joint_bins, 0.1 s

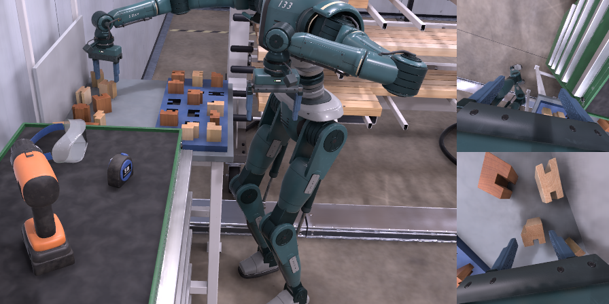R joints 75 45 -81 57 -98 83 -39, 571 -398 80, 0 0 -100, 76 -65 0, 65. L joints 109 88 -96 133 -81 99 -64, 300 340 233, 0 0 -100, 94 -34 0, 110. Torso joints 460. Base. Camera 915 1345 825, -38 -77 -52, -91 42 4

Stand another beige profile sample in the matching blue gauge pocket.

125 128 128 127 128 125 128 150 128 128 128 128 128 128 128 255 128 128 128 128
